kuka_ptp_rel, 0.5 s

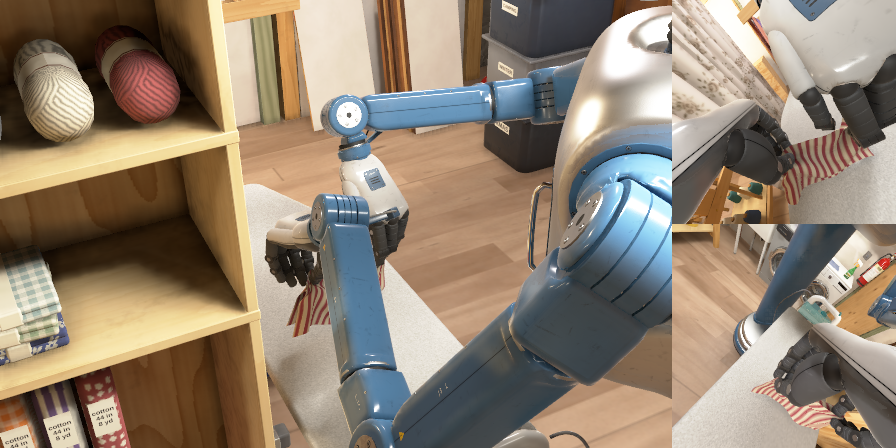R joints 34 54 -43 104 88 -101 -103, 549 -361 1056, 12 -10 -99, -78 60 -15, 0, tips 21 59 175, 30 76 178, 6 72 175, -17 97 172, -39 73 155. L joints 29 2 -55 98 9 -70 24, 649 -231 1051, 12 -10 -99, -79 60 -15, 0, tips 25 -59 173, 29 -83 176, 6 -69 178, -18 -72 173, -39 -75 155. Torso joints 641. Camera 84 985 2028, 32 -78 -54, -93 -36 -5

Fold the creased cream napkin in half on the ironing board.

R: PTP_REL {A1 0.07, A2 0.02, A3 -0.06, A4 0.21, A5 -0.23, A6 -0.02, A7 0.22}
L: PTP_REL {A1 0.07, A2 0.02, A3 0.05, A4 0.19, A5 0.12, A6 -0.03, A7 -0.13}
L: GRIP(0.1)
